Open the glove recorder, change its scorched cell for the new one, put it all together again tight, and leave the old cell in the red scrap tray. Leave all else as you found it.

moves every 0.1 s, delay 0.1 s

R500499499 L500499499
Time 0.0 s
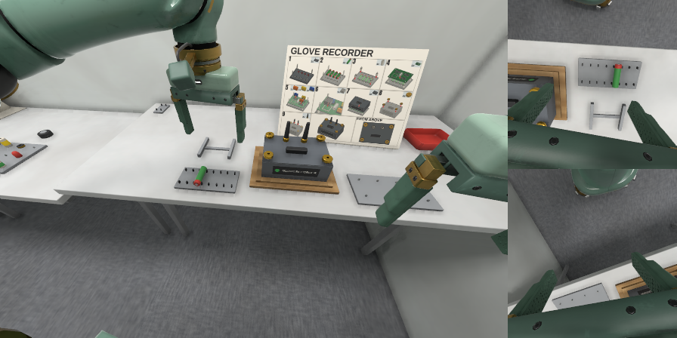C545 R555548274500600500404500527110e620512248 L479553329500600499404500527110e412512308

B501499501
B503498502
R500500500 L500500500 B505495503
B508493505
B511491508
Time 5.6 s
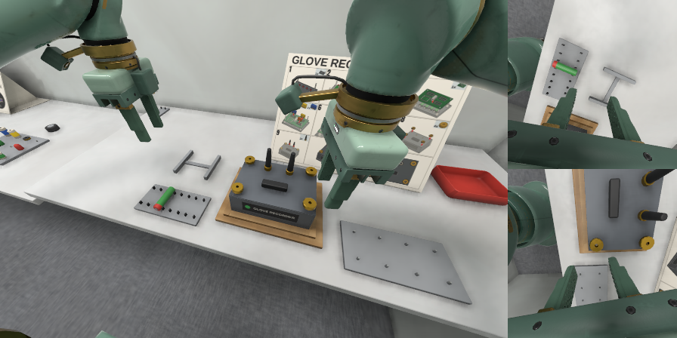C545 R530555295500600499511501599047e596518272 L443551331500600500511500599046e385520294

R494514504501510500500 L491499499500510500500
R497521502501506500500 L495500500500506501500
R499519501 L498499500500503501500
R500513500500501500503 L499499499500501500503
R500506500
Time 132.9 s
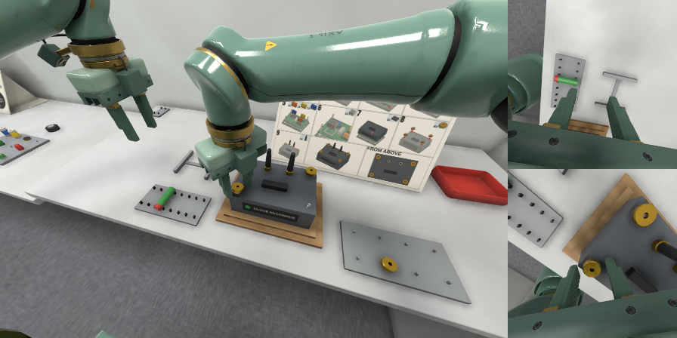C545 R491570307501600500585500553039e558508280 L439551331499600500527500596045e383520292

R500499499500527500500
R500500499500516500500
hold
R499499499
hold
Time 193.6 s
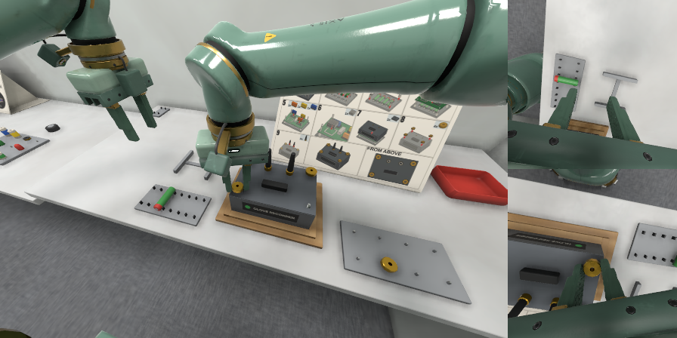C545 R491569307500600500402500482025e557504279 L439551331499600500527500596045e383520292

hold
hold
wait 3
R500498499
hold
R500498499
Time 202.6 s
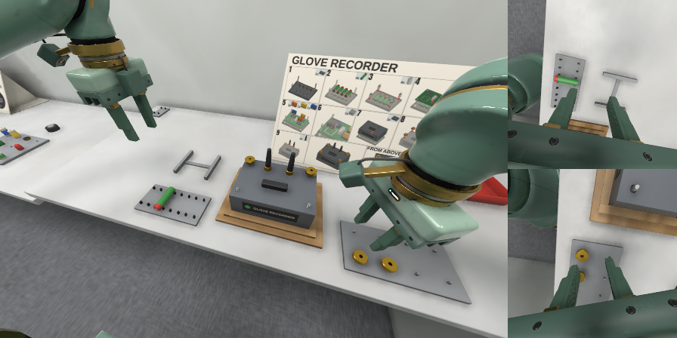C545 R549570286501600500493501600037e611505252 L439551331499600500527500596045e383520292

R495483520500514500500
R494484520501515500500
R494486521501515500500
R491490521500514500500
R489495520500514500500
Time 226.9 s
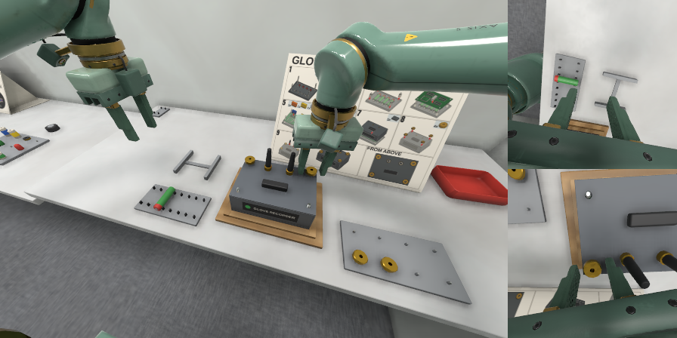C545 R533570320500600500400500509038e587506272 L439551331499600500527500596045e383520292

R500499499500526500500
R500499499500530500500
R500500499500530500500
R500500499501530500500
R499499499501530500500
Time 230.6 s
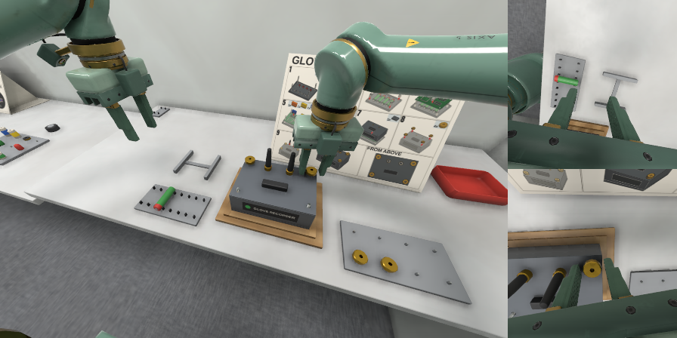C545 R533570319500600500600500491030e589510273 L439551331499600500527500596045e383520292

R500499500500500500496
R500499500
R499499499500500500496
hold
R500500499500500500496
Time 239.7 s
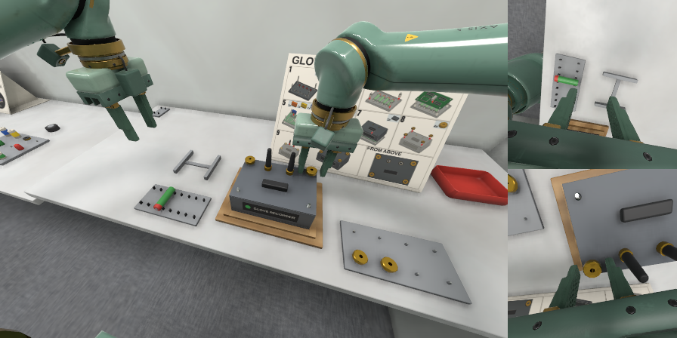C545 R533570320500600500406500533038e587506272 L439551331499600500527500596045e383520292

R500499500500531500500
R499500500500530500500
R499500499501530500500
R500499499501530500500
R501499499500530500500
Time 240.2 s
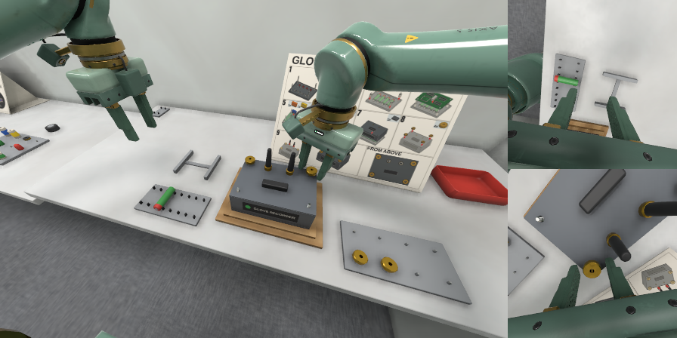C545 R533570319500600500436500576038e588507272 L439551331499600500527500596045e383520292

R500499500500530500500
R500499500500530500500
R500499499500530500500
R500500499500530500500
R500500499500530500500
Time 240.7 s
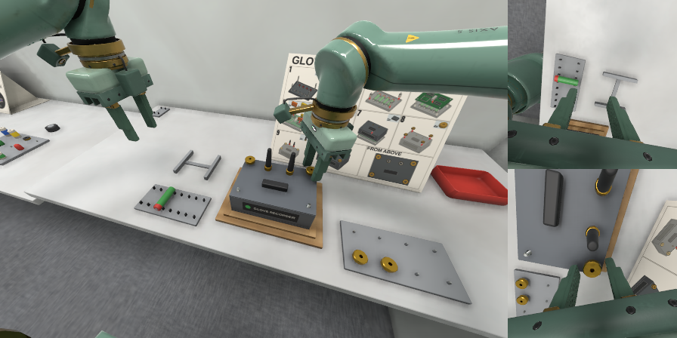C545 R533569319500600500488500599038e588508273 L439551331499600500527500596045e383520292

R500499499500530500500
R500499499501530500500
R500500500501530500500
R500500500500529500500
R500499500500529500500
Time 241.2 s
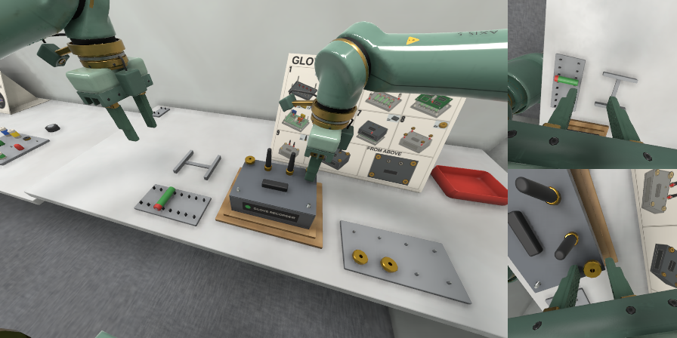C545 R533570319500600500545500589038e588509273 L439551331499600500527500596045e383520292

R500499499500530500500
R500499499500530500500
R500500499500530500500
R500500499500530500500
R500499499500530500500
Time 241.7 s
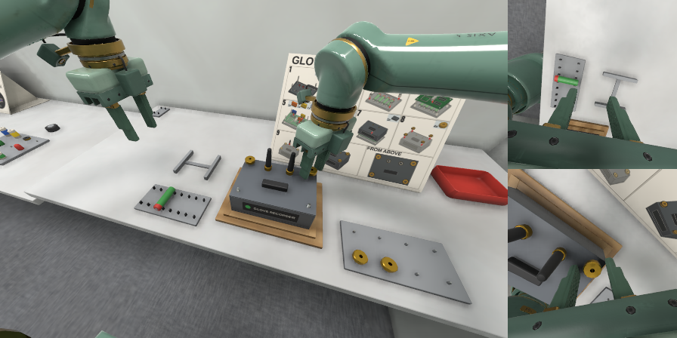C545 R533570319500600499586500551038e588510273 L439551331499600500527500596045e383520292

R500499499500530500500
R500499499501530500500
R500499499500530500500
R500500500500523500500
R500500500500511500500
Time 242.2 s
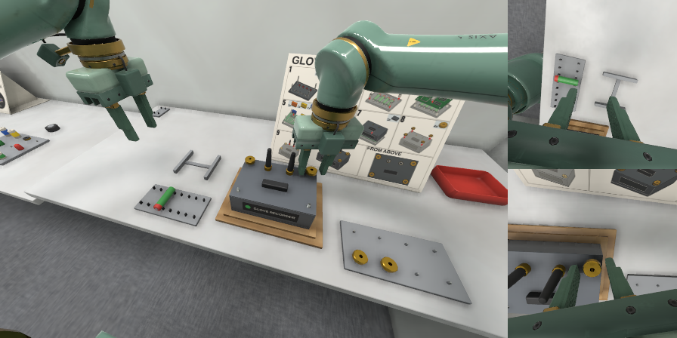C545 R533569319500600500600500496038e589511273 L439551331499600500527500596045e383520292

hold
hold
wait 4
R499499499500500500496
hold
hold
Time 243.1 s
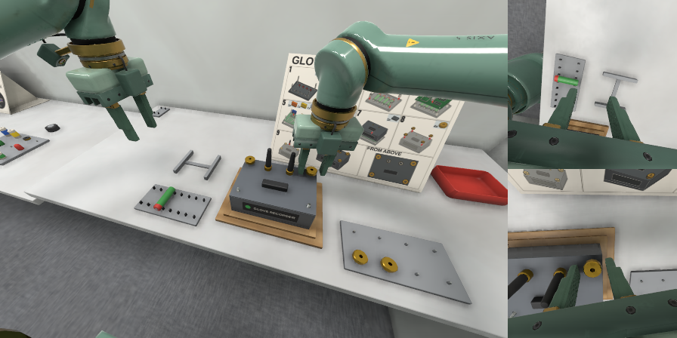C545 R533570319500600500600500491038e589511273 L439551331499600500527500596045e383520292

R500500500
hold
hold
R500499499500500500496
hold
R500499499500500500496
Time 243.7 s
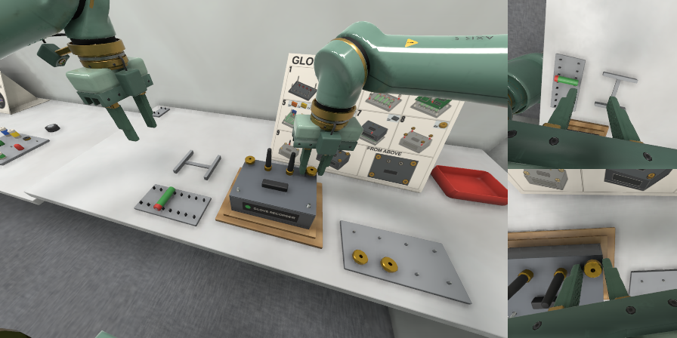C545 R533570319500600500600500491030e589511274 L439551331499600500527500596045e383520292

hold
R500500500500500500496
hold
R500500500501500500496
hold
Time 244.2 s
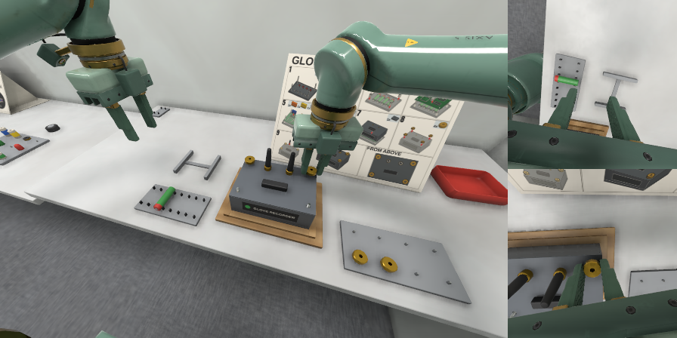C545 R533570319500600500600500491023e589511274 L439551331499600500527500596045e383520292

hold
hold
R500499499500500500500
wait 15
R500499499500491500500
R500499499500475500500
R500499499500464500500
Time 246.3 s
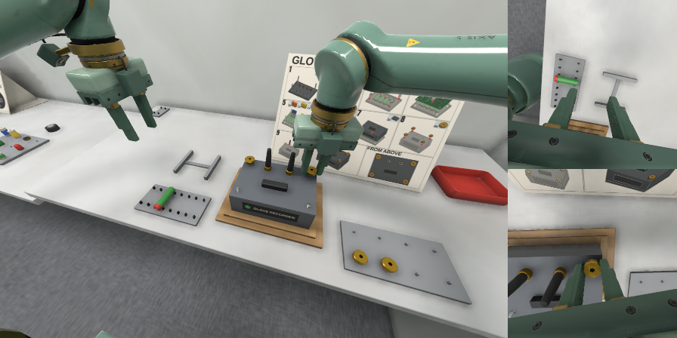C545 R533570319500600500600500502023e589510273 L439551331499600500527500596045e383520292

R500499499500462500500
R500499499500461500500
R500499499500461500500
R500499499500461500500
R500499499500461500500
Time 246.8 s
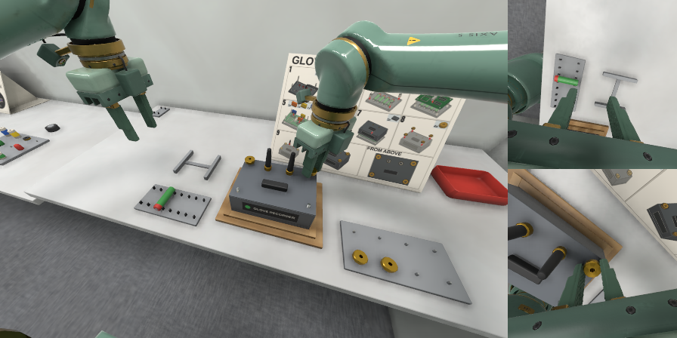C545 R533569319500600500572500569023e589509273 L439551331499600500527500596045e383520292

R500499499500462500500
R500499499500462500500
R500499499500461500500
R500499499500461500500
R500499499500461500500
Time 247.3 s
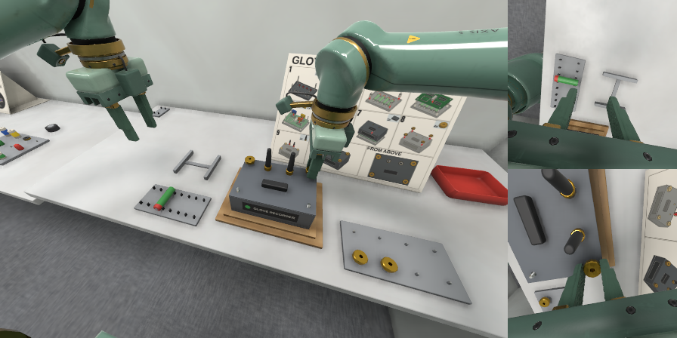C545 R533569319500600500514500599023e588508273 L439551331499600500527500596045e383520292

R500499499500461500500
R500499499500461500500
R500499499500461500500
R500499499500462500500
R500499499500462500500
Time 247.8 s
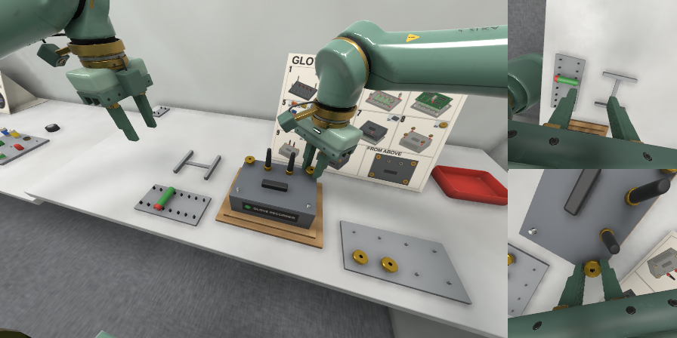C545 R533569320500600500442500582023e588507272 L439551331499600500527500596045e383520292

R500499499500461500500
R500499499500461500500
R500499499500461500500
R500499499500470500500
R500499499500486500500
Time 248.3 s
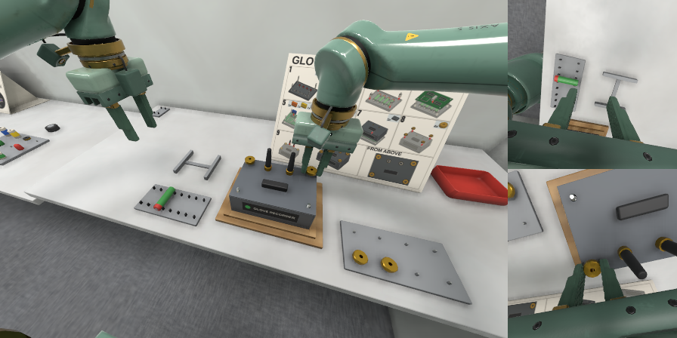C545 R533569320500600500402500521023e587506272 L439551331499600500527500596045e383520292

hold
hold
hold
hold
hold
R500498499
hold
R500497499
R500499499
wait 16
R500499499500500500515
hold
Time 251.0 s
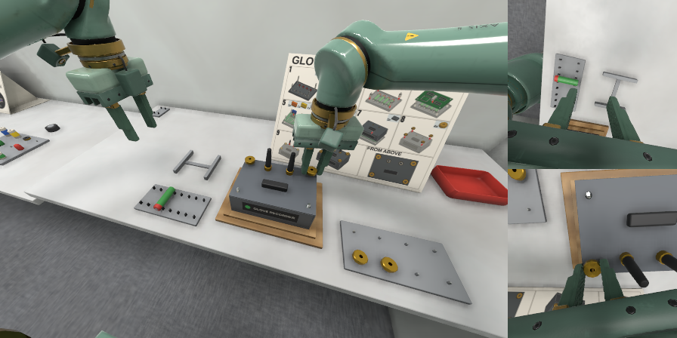C545 R533569320500600500400500509023e587506272 L439551331499600500527500596045e383520292

hold
hold
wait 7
R500500500500507500500
R500500500500519500500
R500499499500527500500
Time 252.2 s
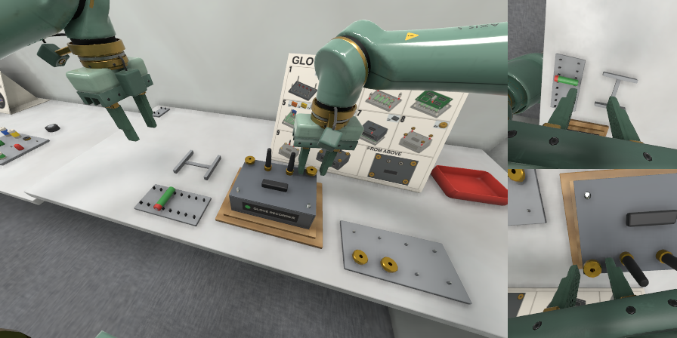C545 R533569320500600500401500513038e587506272 L439551331499600500527500596045e383520292

R500499499500530500500
R499499499500531500500
R499499500500530500500
R500500500500530500500
R500500499501530500500
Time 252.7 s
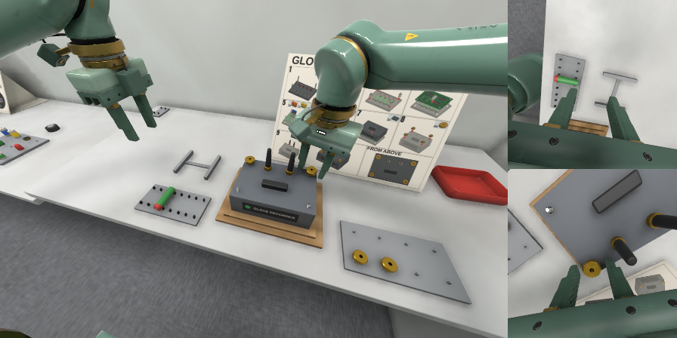C545 R533569320500600499427501568038e587507273 L439551331499600500527500596045e383520292

R500499499501530500500
R500499499500530500500
R500500499500530500500
R500500499500530500500
R501499499500530500500
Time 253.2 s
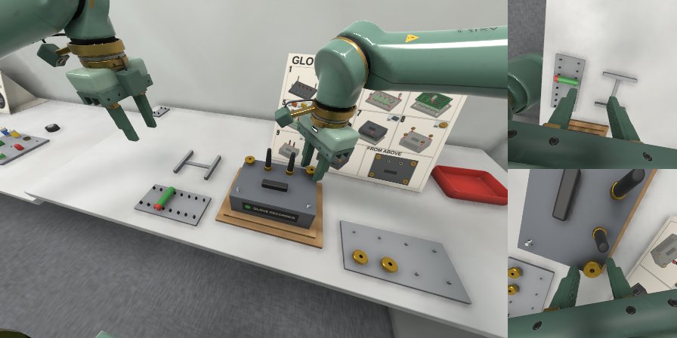C545 R533569319500600500471500596038e588508273 L439551331499600500527500596045e383520292

R500499500500530500500
R500499500500530500500
R500499499500530500500
R500499499501530500500
R500500499501530500500
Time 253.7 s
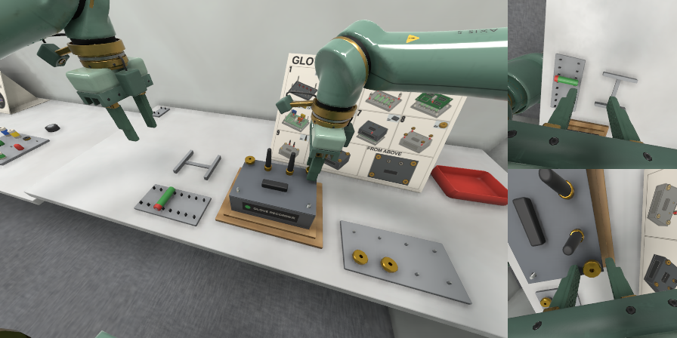C545 R533569319500600499529501596038e588508273 L439551331499600500527500596045e383520292

R500500499500529500500
R500500500500530500500
R500499500500530500500
R500499499500530500500
R500499499500530500500
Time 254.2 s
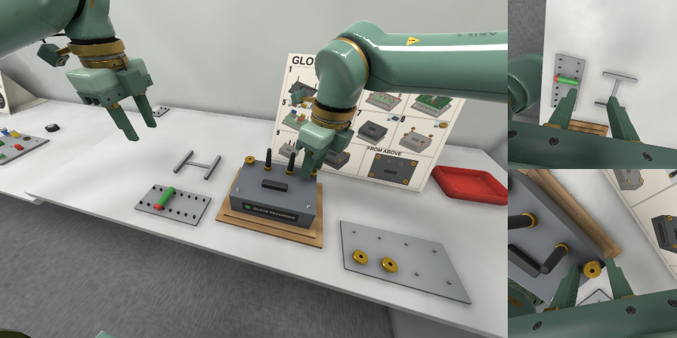C545 R533569319500600500580500560038e589510273 L439551331499600500527500596045e383520292

R500499499500530500500
R500499500500530500500
R500500500500530500500
R500500499500530500500
R500500499500523500500
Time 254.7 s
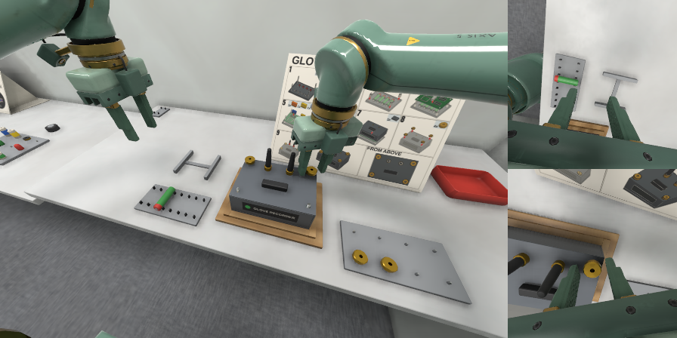C545 R533569319500600500599500512038e589511273 L439551331499600500527500596045e383520292

hold
R499499500500502500500
hold
R500499499
hold
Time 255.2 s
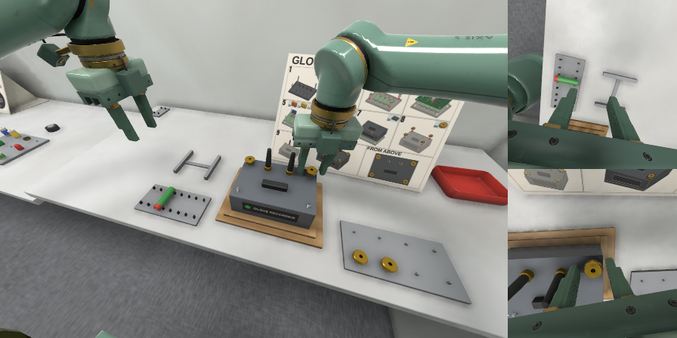C545 R533569319500600499600500491038e589511274 L439551331499600500527500596045e383520292

hold
hold
R500500499500500500496
hold
R500499499501500500496
R500499500
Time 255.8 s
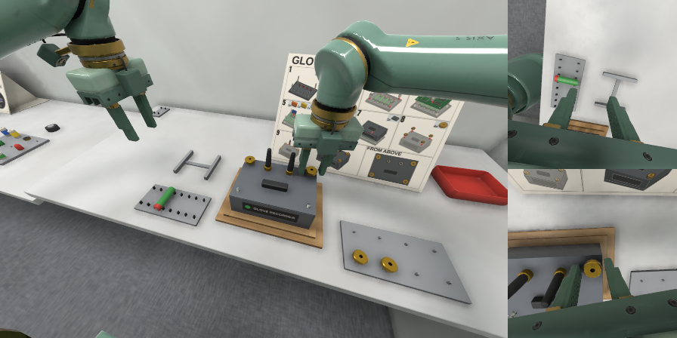C545 R533569319500600500600500491031e589511273 L439551331499600500527500596045e383520292

R500499500500500500496
hold
R500500499500500500496
hold
R500499499500500500496
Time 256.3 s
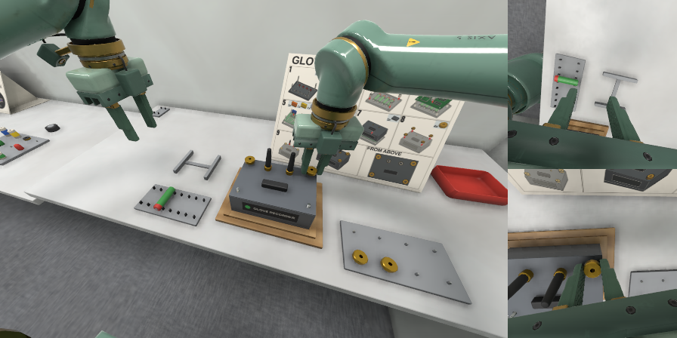C545 R533569319500600500600500491023e589511273 L439551331499600500527500596045e383520292

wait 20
R500499499500491500500
R500499499500475500500
R500499499500464500500
R500499499500462500500
R500499499500462500500
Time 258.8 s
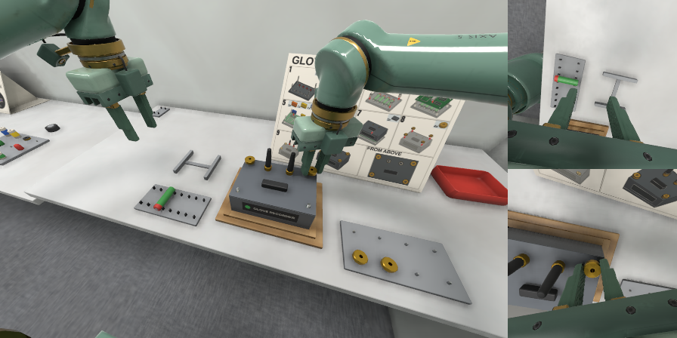C545 R533569319500600500597500524023e589510273 L439551331499600500527500596045e383520292

R500499499500461500500
R500499499500461500500
R500499499500461500500
R500499499500461500500
R500499499500461500500
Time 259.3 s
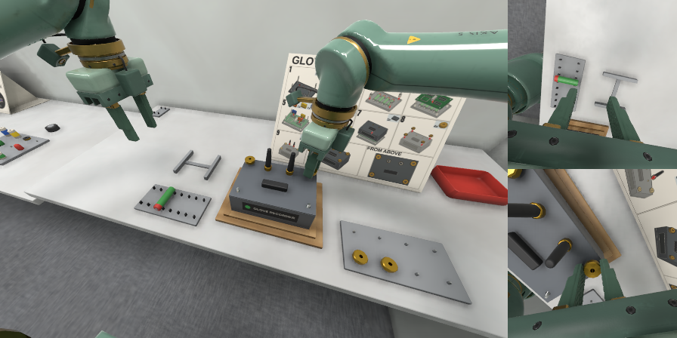C545 R533569319500600500555500583023e588509273 L439551331499600500527500596045e383520292

R500499499500462500500
R500499499500462500500
R500499499500461500500
R500499499500461500500
R500499499500461500500
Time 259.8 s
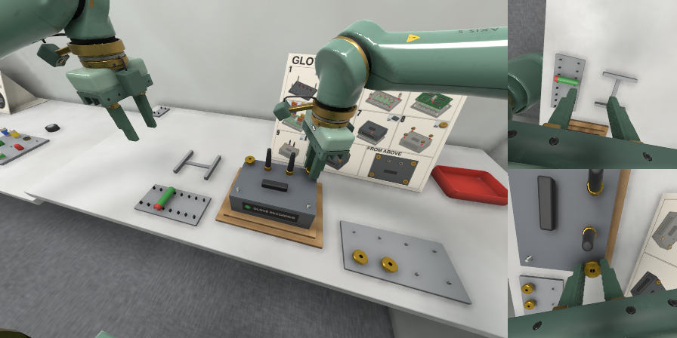C545 R533569319500600500477500597023e588508273 L439551331499600500527500596045e383520292

R500499499500461500500
R500499499500461500500
R500499499500462500500
R500499499500462500500
R500499499500461500500
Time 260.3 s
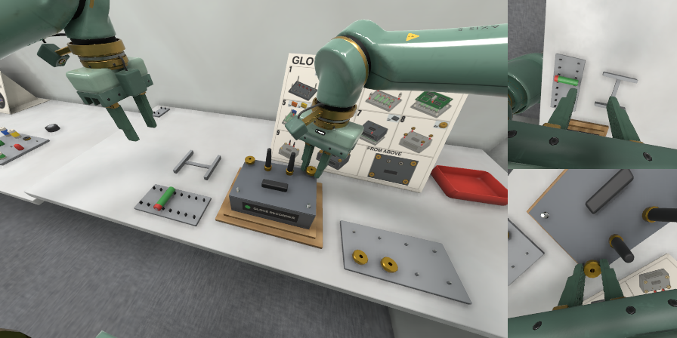C545 R533569319500600500421500562023e587507272 L439551331499600500527500596045e383520292

R500499499500461500500
R500499499500470500500
R500499499500486500500
hold
hold
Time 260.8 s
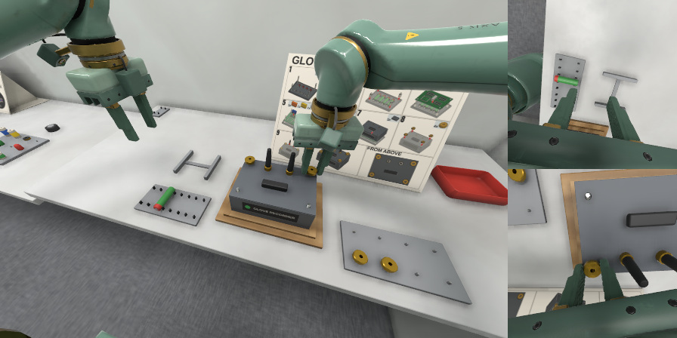C545 R533569319500600500400500509023e587506272 L439551331499600500527500596045e383520292

hold
hold
hold
R500498499
hold
R500499499
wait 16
R500499499500500500515
hold
hold
hold
